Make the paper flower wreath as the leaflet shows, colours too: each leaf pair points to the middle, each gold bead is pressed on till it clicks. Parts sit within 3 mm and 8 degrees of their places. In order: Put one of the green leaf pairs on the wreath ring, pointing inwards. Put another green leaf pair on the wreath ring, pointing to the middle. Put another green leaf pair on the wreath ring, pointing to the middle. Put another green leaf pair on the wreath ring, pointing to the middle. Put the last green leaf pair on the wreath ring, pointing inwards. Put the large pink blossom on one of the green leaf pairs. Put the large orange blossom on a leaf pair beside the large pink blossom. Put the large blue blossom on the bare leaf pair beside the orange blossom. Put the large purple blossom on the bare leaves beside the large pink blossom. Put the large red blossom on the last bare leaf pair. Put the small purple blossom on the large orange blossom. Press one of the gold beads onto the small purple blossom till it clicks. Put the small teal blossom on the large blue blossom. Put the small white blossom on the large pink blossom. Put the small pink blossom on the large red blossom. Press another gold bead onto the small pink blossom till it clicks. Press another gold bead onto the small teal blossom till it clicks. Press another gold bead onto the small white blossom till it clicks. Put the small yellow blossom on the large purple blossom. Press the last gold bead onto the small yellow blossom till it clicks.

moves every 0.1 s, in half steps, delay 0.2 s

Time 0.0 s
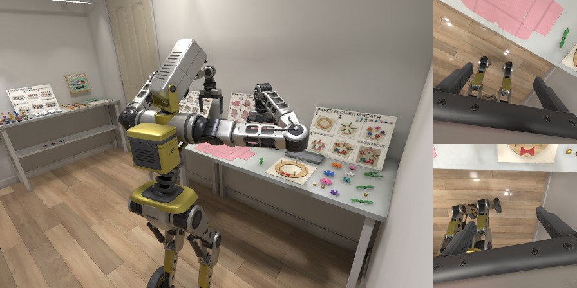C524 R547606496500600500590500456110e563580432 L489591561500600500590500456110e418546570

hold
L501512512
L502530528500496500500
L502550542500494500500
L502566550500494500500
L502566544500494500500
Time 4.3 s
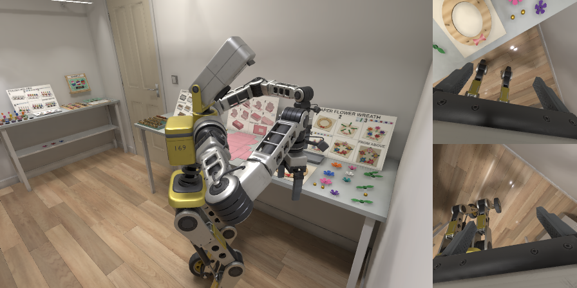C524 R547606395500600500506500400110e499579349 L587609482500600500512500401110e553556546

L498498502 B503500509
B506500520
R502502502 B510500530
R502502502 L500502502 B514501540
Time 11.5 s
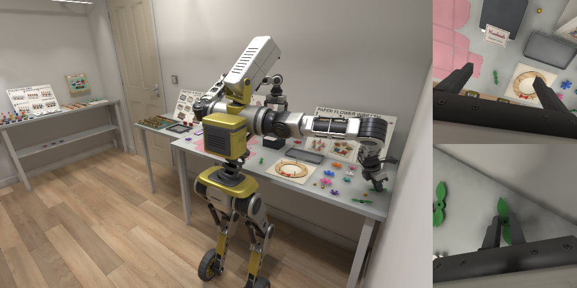C524 R682668471543590501502500400016e623574425 L584609583500600500582500443110e514555600

R500500500500500500492
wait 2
R498478500
R492454505
R470446523500504500500
R443456541500508500500
R424474553500512500500
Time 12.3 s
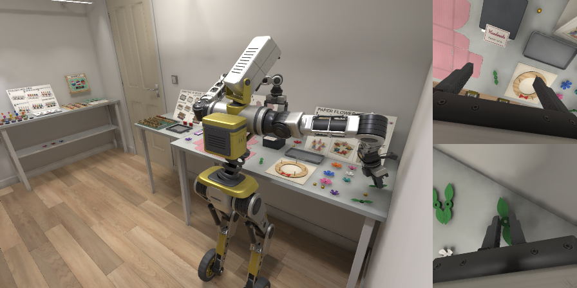C524 R681661472543590501501500400016e622571424 L584609583500600500582500443110e514555600

R415488559500514500500
R411498562500514500500
R411502562500514500500
R411502562500516500500
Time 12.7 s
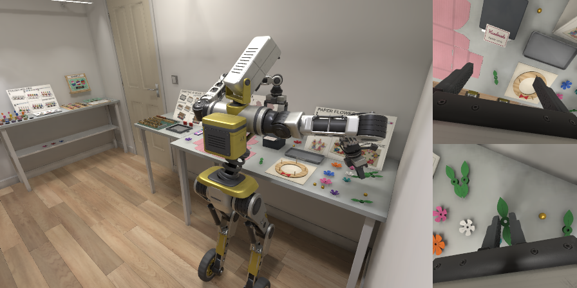C524 R664656484544590497492500400016e622571424 L584609583500600500582500443110e514555600

R411502562500516500500
R413502562500516500500
R413500562500516500500e522606574
R411500562498514500500
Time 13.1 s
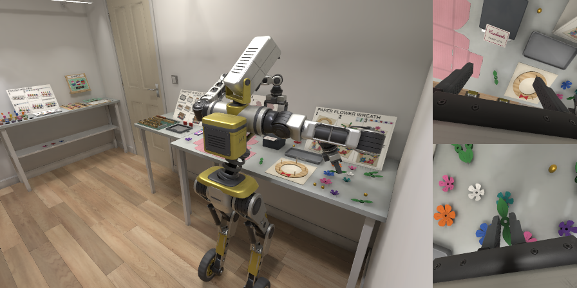C524 R644656497543590492481500402016e627586430 L584609583500600500582500443110e514555600

R413502562498514500500e513592601
R420504553500514502500e510560599
R434502546500514500500e520512597
R447502535500512500500e523484582
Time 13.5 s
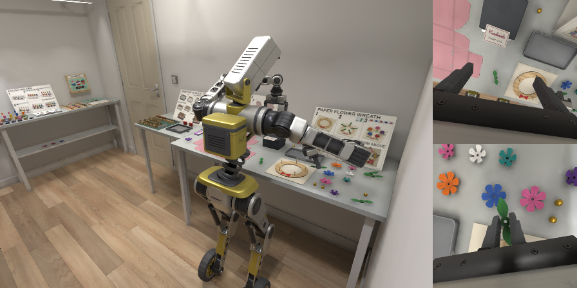C524 R625656511542590487470500405016e631609449 L584609583500600500582500443110e514555600

R462502525500510500500e515478565
R477502514e507488538
R491500507e503496516
hold
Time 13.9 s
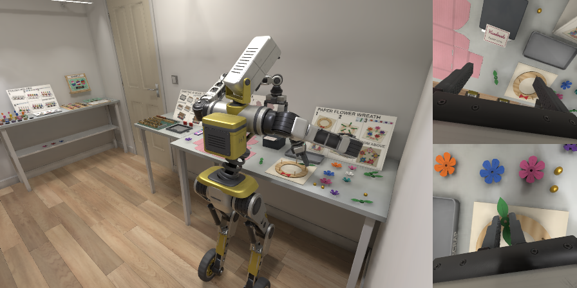C524 R614657518541590484462501407016e634609467 L584609583500600500582500443110e514555600

hold
hold
R500502500
R500506500e502494500
R500508500e504490502
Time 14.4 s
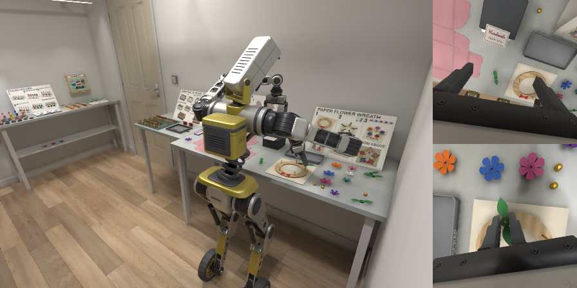C524 R614657518541590484462500407016e635608469 L584609583500600500582500443110e514555600

R502510500e504490502
R500510500e502494502
R500510500e502492502
R498512500500500502500e502492504
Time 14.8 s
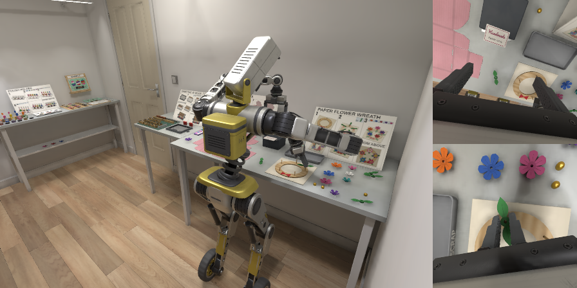C524 R614659518541590484462500407016e635607470 L584609583500600500582500443110e514555600

R498512500e502494502
R500510500e500494504
R500510500e501492506
R500510500e501494506
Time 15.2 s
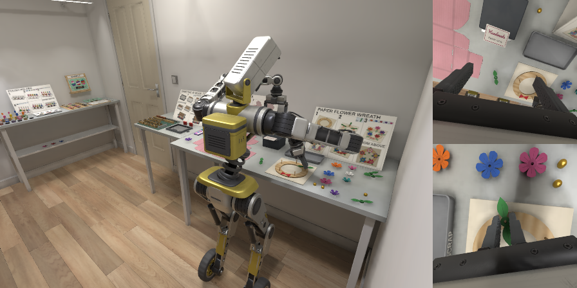C524 R614661518540590484462500407016e636605470 L584609583500600500582500443110e514555600

R500510502e501494508
R500510500e499498506
R498510500500500500515e500502502
R498508500500500500513
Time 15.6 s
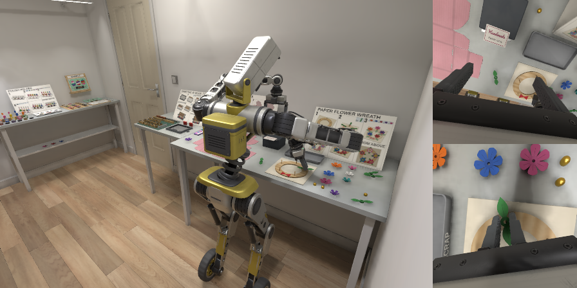C524 R614663518540590483462500407016e636604471 L584609583500600500582500443110e514555600

hold
hold
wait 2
R500480500e504482504
R506460499e510464501
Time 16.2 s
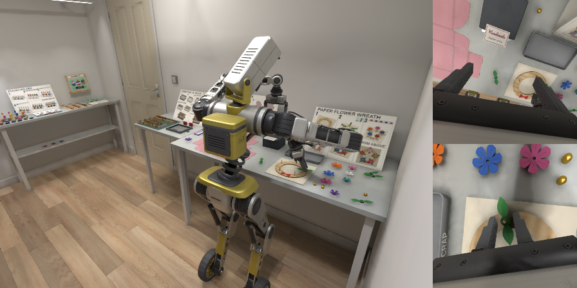C524 R614664518540590483462500407029e636604471 L584609583500600500582500443110e514555600

R538460495e510456475
R571476490
R591488486500496504500
R597496488503490508500
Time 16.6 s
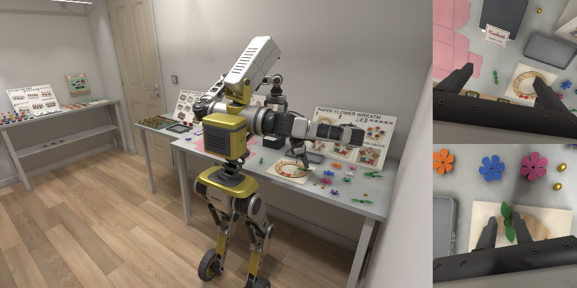C524 R617658518540590484462500407029e638598470 L584609584500600500582500443110e514555600

R597500490505484512500
R597500490505480514500
R597502488505478516500
R597502488505478516500
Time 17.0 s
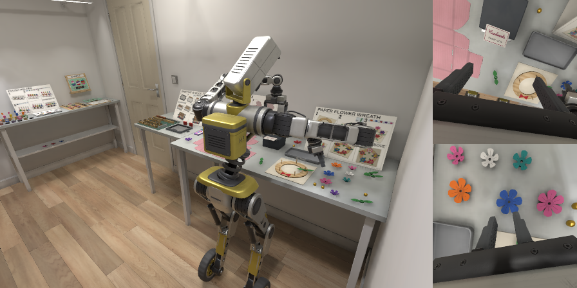C524 R638657515536593488469500405029e637591454 L584609583500600500582500443110e514555600

R597500488503478516500
R595500488501478516500
R595500490501478516500
R595502490501478516500
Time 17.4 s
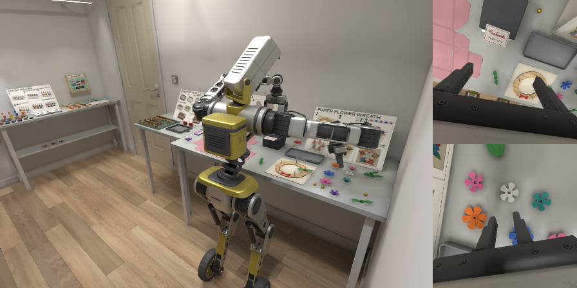C524 R659657513526597496484500401029e635588445 L584609583500600500582500443110e514555600

R595502488501478516500
R595500486501478516500
R587504487499478516500
R575508490497478514500
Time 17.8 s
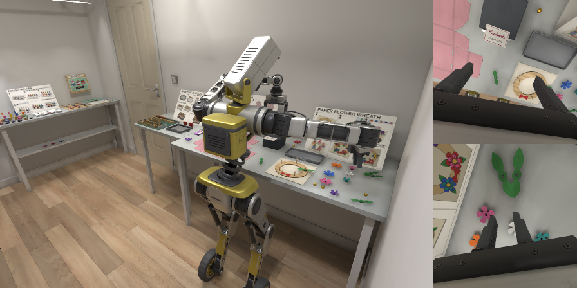C524 R680657510513599500500500400029e636589450 L584609583500600500582500443110e514555600

R551514492497482512500
R532516495499488508500
R514512497
R504504498498498500500
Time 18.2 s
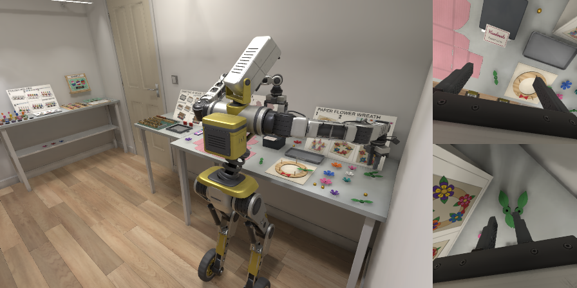C524 R696659508501600501515500401029e639592465 L584609583500600500582500443110e514555600

hold
hold
R504520504500500500496
R508536503500498500500
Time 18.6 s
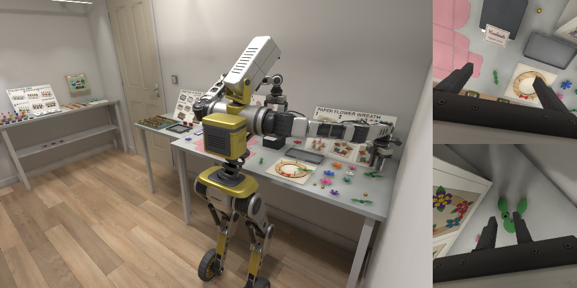C524 R698660507500600500518500402029e639593468 L584609583500600500582500443110e514555600

R506536503
R502526500
R498514500
R496508498
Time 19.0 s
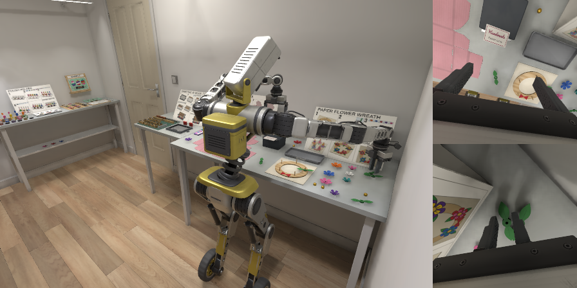C524 R699666508499600500519500402025e638595473 L584609583500600500582500443110e514555600

R492504497
R488502497
R492500499
hold
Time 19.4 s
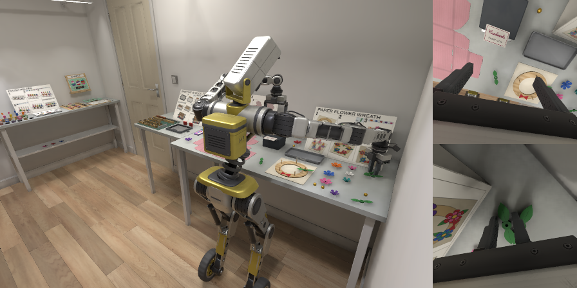C524 R698668508500600500519500402025e638596472 L584609583500600500582500443110e514555600

hold
R498498500500500500485
hold
R500500500
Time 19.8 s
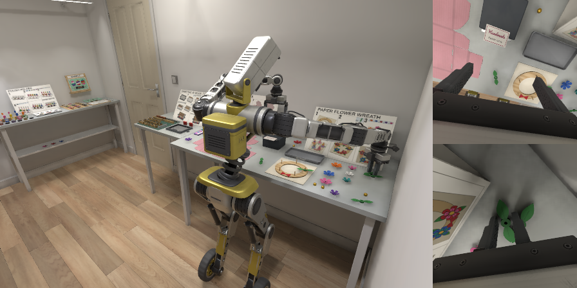C524 R697668508500600500519500402025e638596470 L584609583500600500582500443110e514555600

hold
hold
R500500500500500500490
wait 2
R498478500
R492454505
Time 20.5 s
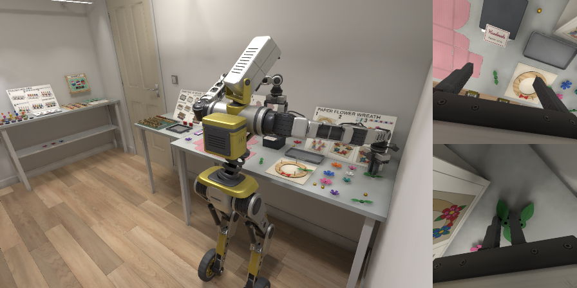C524 R697668508500600500519500402017e638596469 L584609583500600500582500443110e514555600

R467448513500496500500
R436456523500490500500
R412472529500484500500
R403488534500478502500
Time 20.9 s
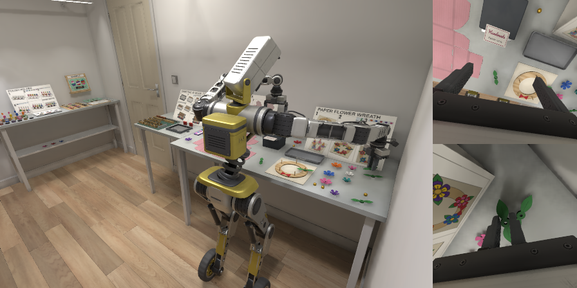C524 R694661509500600500520500402017e639592464 L584609583500600500582500443110e514555600

R397498537500476502500
R397502539500478502500
R397502539500478502500
R397502539500478502500
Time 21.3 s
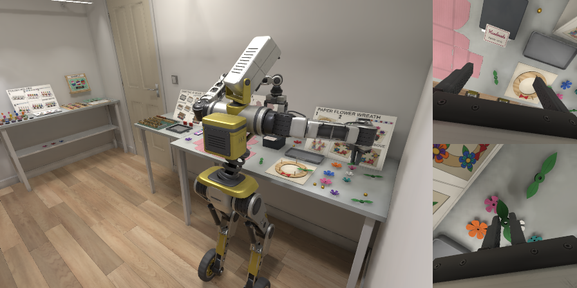C524 R673657516501600500534500406017e637590455 L584609583500600500582500443110e514555600

R397502537500478502500e503496510
R397502537500478502500
R399500539500478500500
R399500539500478500500
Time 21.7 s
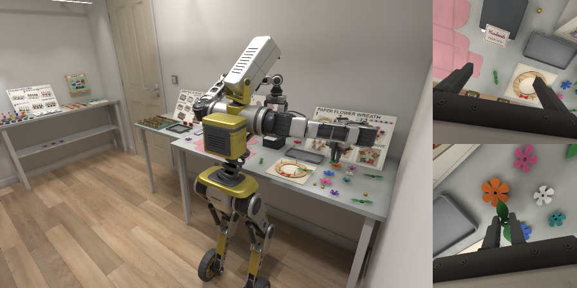C524 R651657524500600500549500413017e637590454 L584609583500600500582500443110e514555600

R397500539500476502500
R401500536500476502500
R409500534500478500500
R420502531500480500500
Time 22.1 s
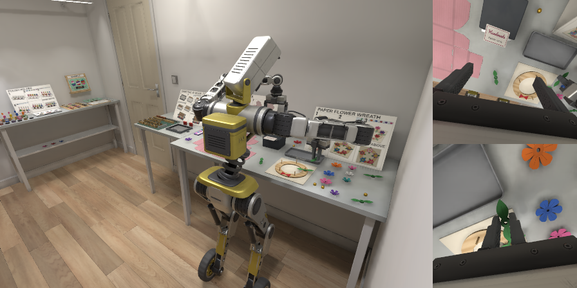C524 R628657533500600500564500423017e638592462 L584609583500600500582500443110e514555600

R438502523500484502500
R457502514500488502500
R479502508
R494502502500498500500
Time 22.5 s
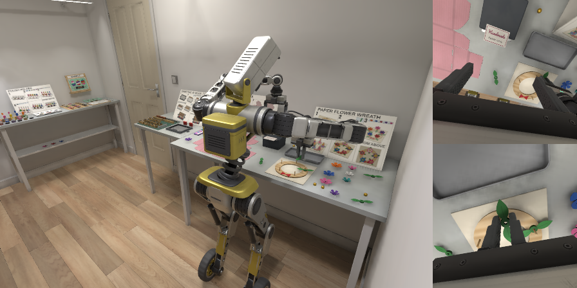C524 R611657539500600500575500433017e639595473 L584609583500600500582500443110e514555600

hold
hold
hold
R502504500
R502508500500502500500
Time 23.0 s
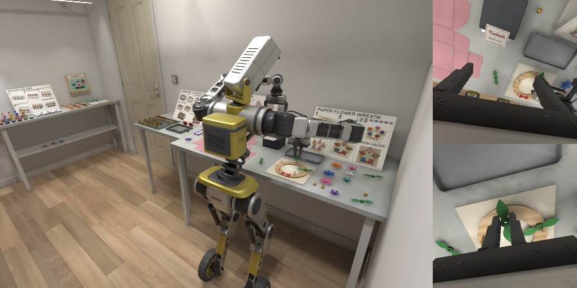C524 R608657540500600500576500435017e638595475 L584609583500600500582500443110e514555600

R502510500
R500510500
R500512500
R500512500
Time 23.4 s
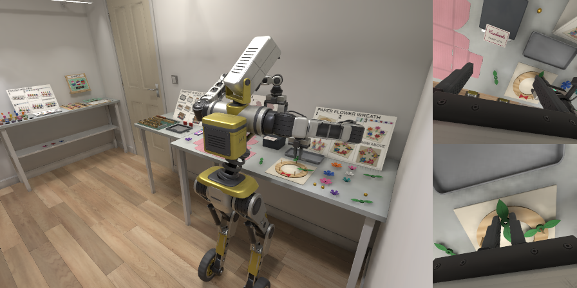C524 R609659540500600500576500435017e638596474 L584609583500600500582500443110e514555600

R500510500
R500510500
R500510500
R500510500
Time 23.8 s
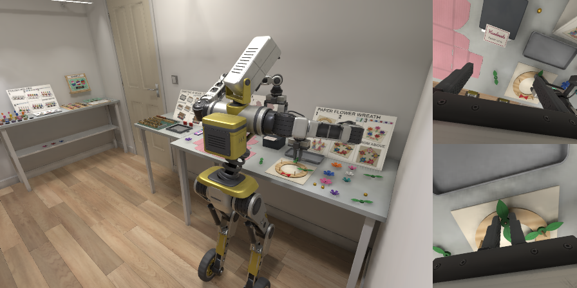C524 R609661540500600500576500435017e638597475 L584609583500600500582500443110e514555600

R500510500
R500512500
R500512500
R500510500500500500515
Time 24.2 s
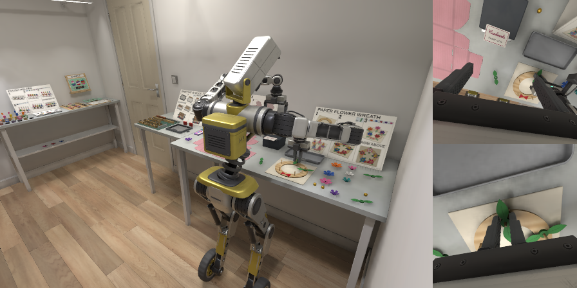C524 R609664540500600500576500435017e638598475 L584609583500600500582500443110e514555600

R500506500500500500513
hold
hold
hold
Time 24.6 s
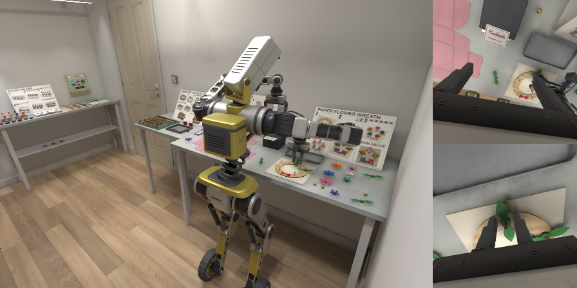C524 R609666540500600500576500435030e638599475 L584609583500600500582500443110e514555600

hold
R500476500
R506456498
R537458483
R570474468500502500500
R591488458500510500500
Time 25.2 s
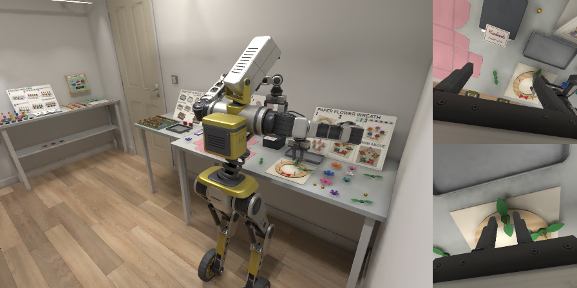C524 R609661540500600500576500435030e638597474 L584609583500600500582500443110e514555600

R597496456500522500500
R596500454500534500500
R598500454500542500500e492484451
R598500454500546500500e493482460
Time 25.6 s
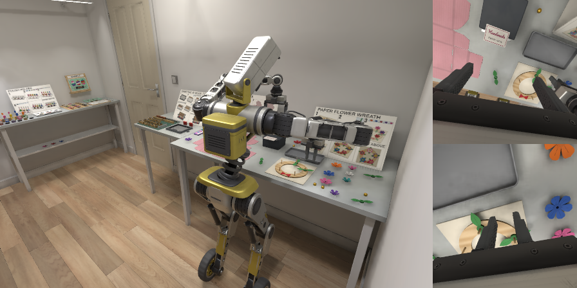C524 R627657532500600500570500429030e638592461 L584609583500600500582500443110e514555600

R598500454500546498500
R598500454498546498500
R598500454500546500500
R596500454500546500500
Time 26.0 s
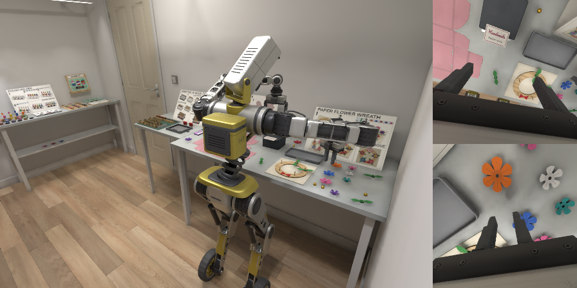C524 R649657521500600500543500410030e636589451 L584609583500600500582500443110e514555600

R596500454500546500500
R599500456500546498500
R597502456500546498500
R587504461500546498500
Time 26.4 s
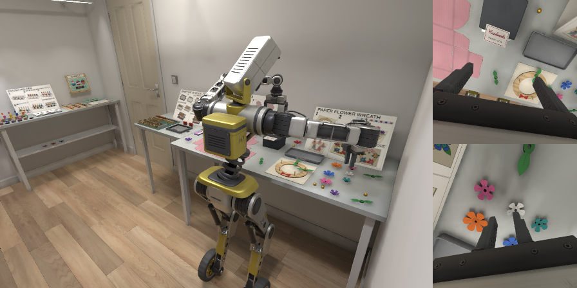C524 R670657511499600500509500400030e636589449 L584609583500600500582500443110e514555600

R575506466500544498500
R556512475500536498500
R535516485500524500500
R518512495500512500500
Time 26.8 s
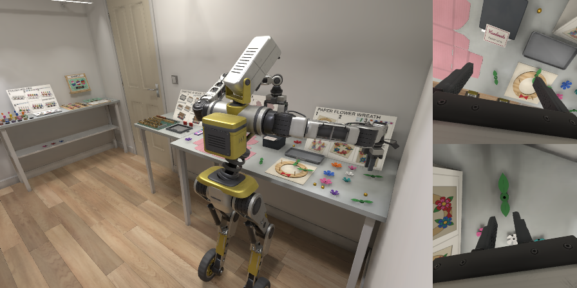C524 R689658502500600500474500403030e637590454 L584609583500600500582500443110e514555600

hold
hold
hold
R500520500
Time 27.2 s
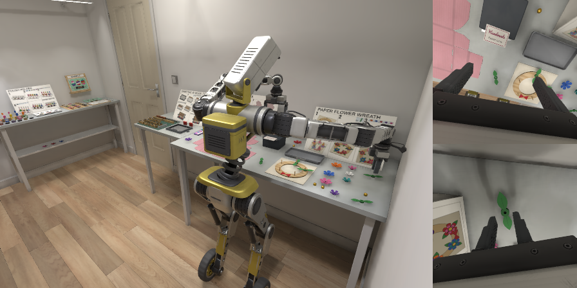C524 R694660500499600501463500407030e638592458 L584609583500600500582500443110e514555600

R500536500
R498536500
R500524500
R500514500
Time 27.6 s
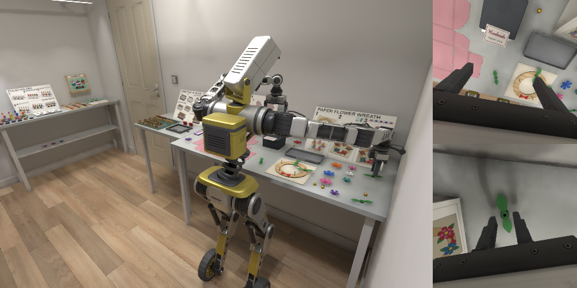C524 R694664500500600500463500407030e638593458 L584609583500600500582500443110e514555600

R500508500
hold
hold
R500500500498500498481
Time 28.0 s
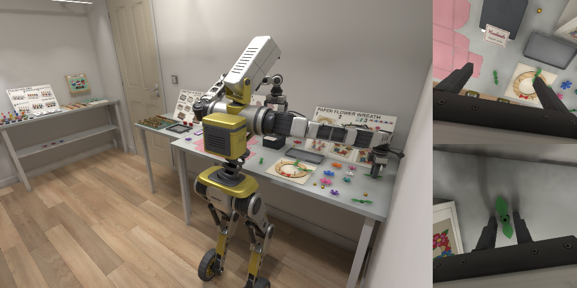C524 R694668500500600500463500407030e637595459 L584609583500600500582500443110e514555600

hold
R500500500500500500500
hold
hold
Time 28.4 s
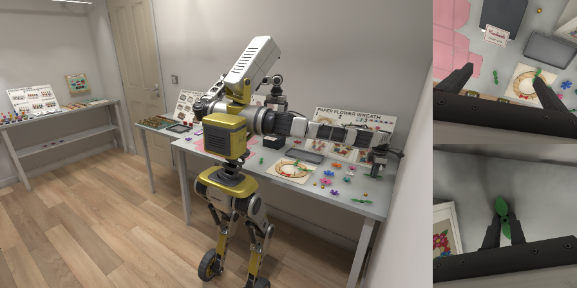C524 R694668500501600500463500407017e638595459 L584609583500600500582500443110e514555600

hold
R498478500500500500490
R492456503
R467448513
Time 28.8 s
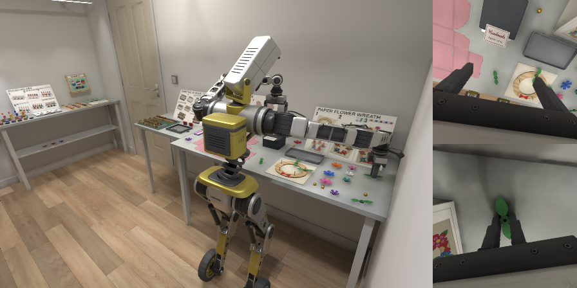C524 R694668500500600500463500407017e637595459 L584609583500600500582500443110e514555600

R438454525
R418470531500504500500
R407488534500510502500
R401500536500514502500e494488476
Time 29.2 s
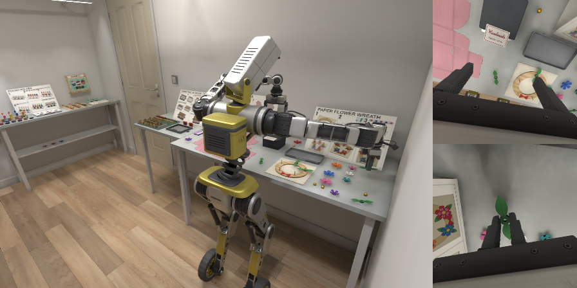C524 R685657504501600500463500407017e637590453 L584609583500600500582500443110e514555600

R401502538500516502500
R399500539500518502500
R399502537500520502500
R401502538500520502500
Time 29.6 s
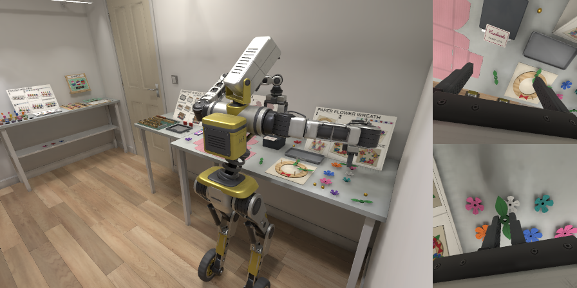C524 R663657512501600500453500412017e635588447 L584609583500600500582500443110e514555600

R401500538500518502500
R401500538500518500500
R401502536500520500500
R401502536500520502500
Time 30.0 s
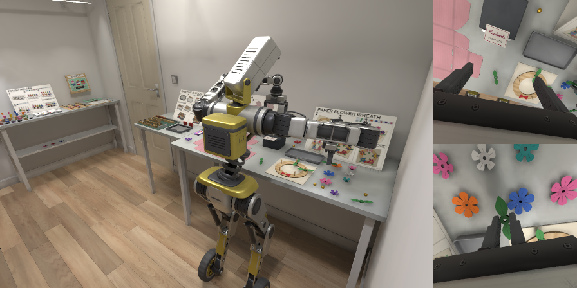C524 R641657520500600500441500419017e636589448 L584609583500600500582500443110e514555600

R403500538500518502500
R403500538500518500500e509514561
R401500538500520500500e508514570
R401500536500520500500e504518574
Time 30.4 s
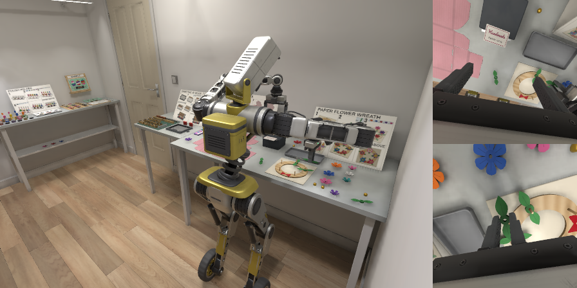C524 R620657528500600500430500428017e637592457 L584609583500600500582500443110e514555600

R403500536502518500500e499522578
R410500534502518500500
R422502529500520502500
R442502523500516502500
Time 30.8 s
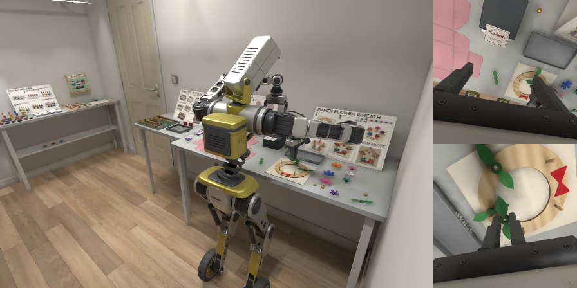C524 R598657536501600500421501439017e638596473 L584609583500600500582500443110e514555600

R461502515500510500500
R479502508
hold
R500500500
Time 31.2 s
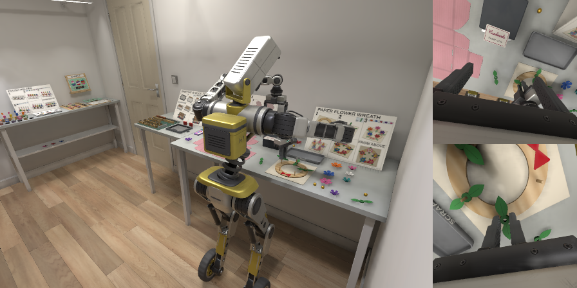C524 R587657540500600500415500447017e636600486 L584609583500600500582500443110e514555600

hold
hold
R500504500
R500508500500502500500
R500512500
